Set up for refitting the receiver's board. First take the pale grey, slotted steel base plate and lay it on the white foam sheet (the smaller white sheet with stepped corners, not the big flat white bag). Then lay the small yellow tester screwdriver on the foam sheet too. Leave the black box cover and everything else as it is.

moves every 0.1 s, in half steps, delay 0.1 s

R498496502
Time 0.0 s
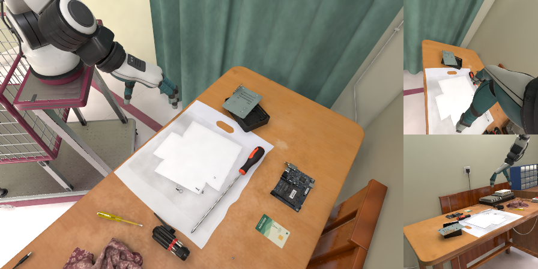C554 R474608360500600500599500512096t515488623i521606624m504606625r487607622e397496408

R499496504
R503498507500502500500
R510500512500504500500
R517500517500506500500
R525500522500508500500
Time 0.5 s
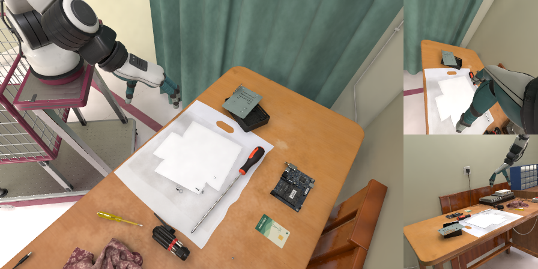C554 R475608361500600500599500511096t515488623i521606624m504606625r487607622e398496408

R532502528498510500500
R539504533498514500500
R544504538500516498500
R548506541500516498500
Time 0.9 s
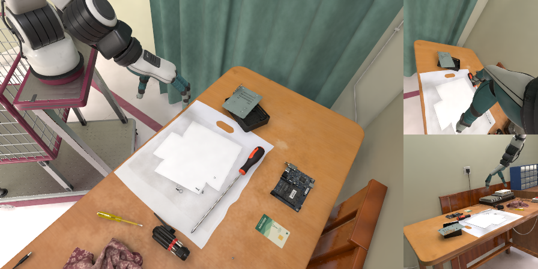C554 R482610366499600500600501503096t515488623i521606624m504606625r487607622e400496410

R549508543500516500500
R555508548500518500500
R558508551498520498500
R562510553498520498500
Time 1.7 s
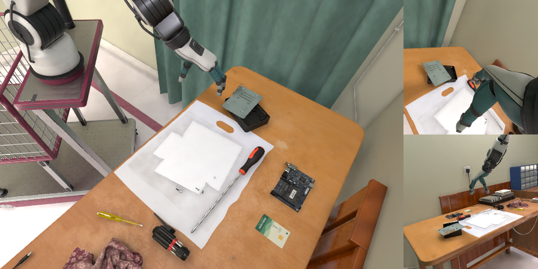C554 R508615386499600500597501475096t515488623i521606624m504606625r487607622e415499417

R562514553500522498500
R564516556500522498500
R564520554500520500500
R558524551498520500500
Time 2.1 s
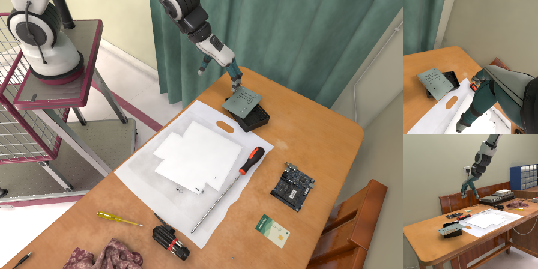C554 R521619397500600500592501460096t515488623i521606624m504606625r487607622e428505434

R555530546498520500500
R548534541498518498500
R541542533500516498500
R532544528500516500500
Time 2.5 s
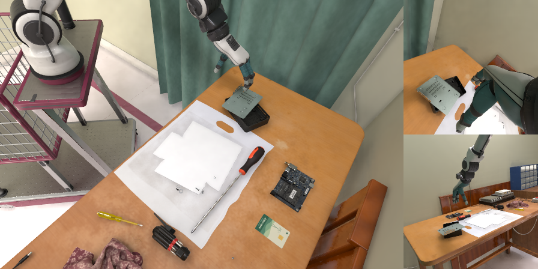C554 R534626406500600500585500448096t515488623i521606624m504606625r487607622e441516454

R525540520498514500500
R521536520498512500500
R516530515500510498500
R512522512500508498500
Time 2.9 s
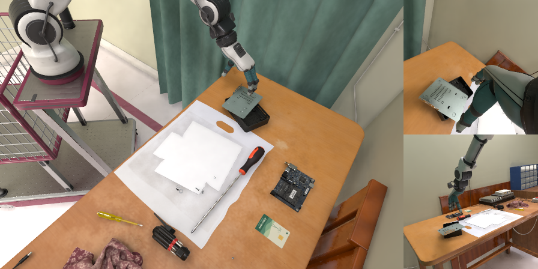C554 R540635411499600500579500439096t515488623i521606624m504606625r487607622e449528466

R507514507
R503508505500502500500
R500500502500502500500
hold
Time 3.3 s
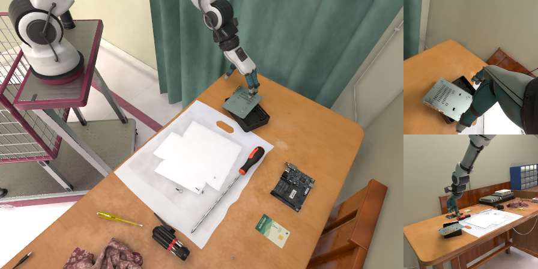C554 R542639412500600500577500436096t515488623i521606624m504606625r487607622e452532469

hold
hold
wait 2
R496494501
hold
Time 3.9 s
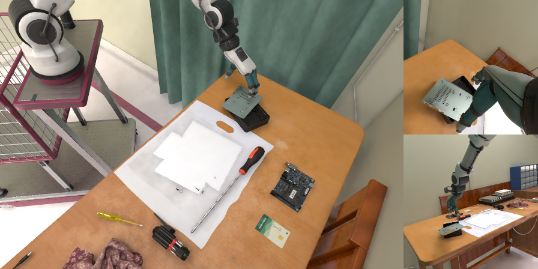C554 R542639413500600500577500436096t515488623i521606624m504606625r487607622e452533469

hold
R498496500
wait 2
Rt500498499i500503498m500501499
Rt500491496i500511495m500507497r500504498
Rt500483490i500517490m500513492r500510495
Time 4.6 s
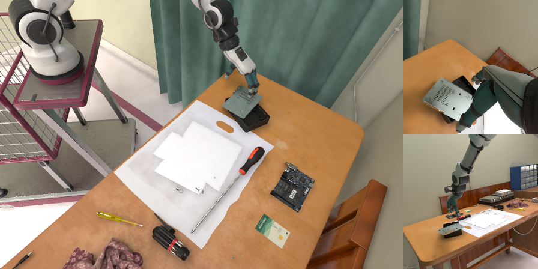C554 R542639412500600500577500436096t515487623i521606624m504607625r487607622e452532469

Rt500479485i500521485m500520486r500519488
Rt499485489i500516488m500514489r500519486
Rt500492493i500510490m500511491
Rt500497497i500504495r500507493
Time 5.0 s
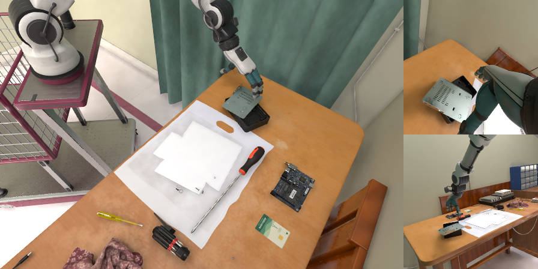C554 R542639412500600500577500436096t515466609i521627611m504626612r487627609e452532469

hold
Rt500502501i500497501m500499501r500498501
R500500502t500504502i500496503m500498501
R501506504t500502502i500498502m500498502r500498502
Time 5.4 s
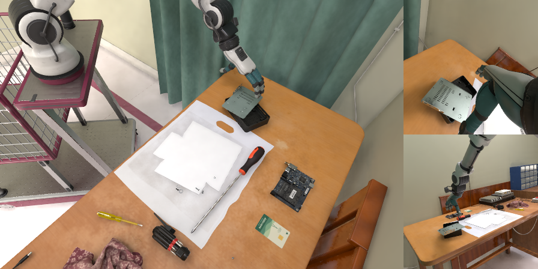C554 R542639412500600500577500436096t515465608i521628608m504629609r487629605e452532469

R505512505500498500500t500503503i500501500m500499501r500497503
R511518506t500510507i500495503m500496502r500495504
R515524509t500502502i500495504m500495504r500495504
R516530511500498500500t500502502r500495504
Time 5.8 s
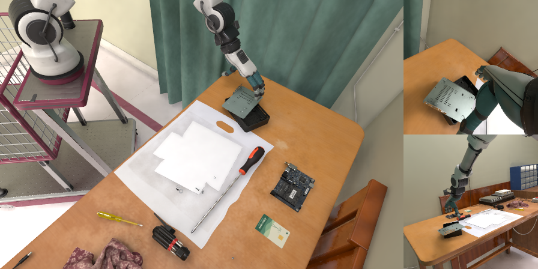C554 R544643413499600500577500436096t515472613i521625611m504626611r487625609e454534469

R516532511t500499500i500497503m500497504r500496504
R517530509500498498500t500504503i500496504m500496504r500496504
R515528509500498498500t500502501i500496504m500495504r500495503
R513524508500498500500t500503502i500494504m500494504r500494504
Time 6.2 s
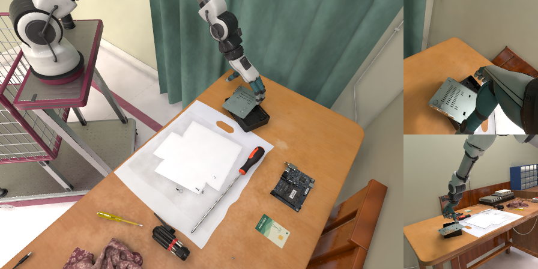C554 R548650415500600500578500437096t515473615i521620616m504621617r488620614e458540469

R511518508i500494504m500494504
R505512505t500502502
R501506504t500503501
R500500502t500504502
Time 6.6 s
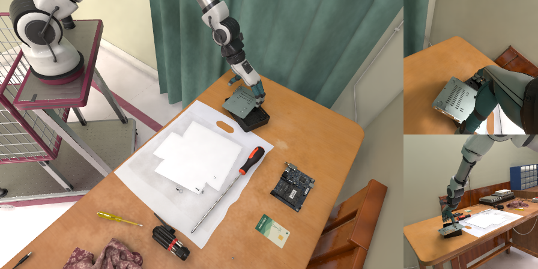C554 R550654417499600500578501438096t515476617i521614620m504614621r488615618e461543469

Rt500505502i500497500m500498500
Rt500507503i500495502m500497501
Rt500501501i501500500m500499500r500499500
R498498500t500500499i501500500
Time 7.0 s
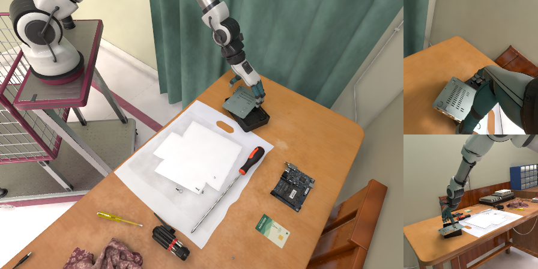C554 R550654417500600500578500438096t515483620i521610621m504612622r488614618e461544469

R498502500t500498500i500502499m500501500
R498504502
R498506502
R498508500t500502500i500499500r500499501
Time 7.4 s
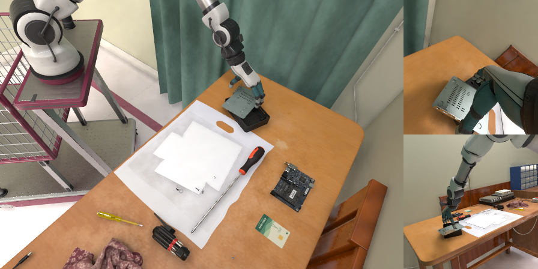C554 R550655417500600500579500438096t515481620i521612621m504613622r488613618e461544469

R498510500t500501500i500500501
R498508502
R498508502i500501500
R498508502i500499500m500499501
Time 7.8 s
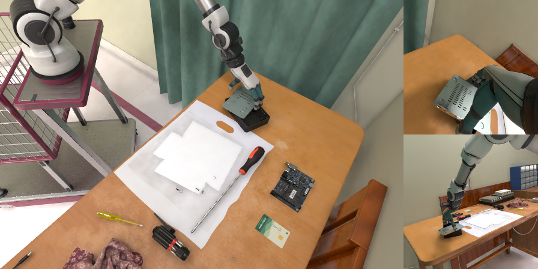C554 R550658417500600500578500438096t515482620i521612621m504613622r488613619e462545468

R498508502
R498506500t500501501i500499500
R498506500m500499500
hold
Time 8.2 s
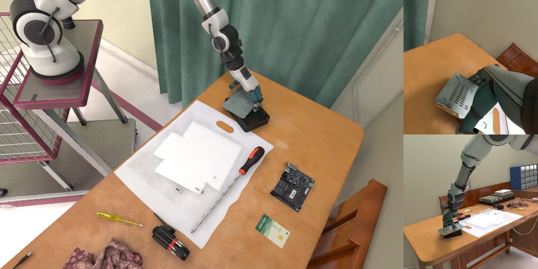C554 R550660417500600500578500438096t515482620i521611621m504612623r488612619e463546468

R498500502
hold
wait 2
Rt500502501i500499501r500496502
Rt500507502i500497501m500499500
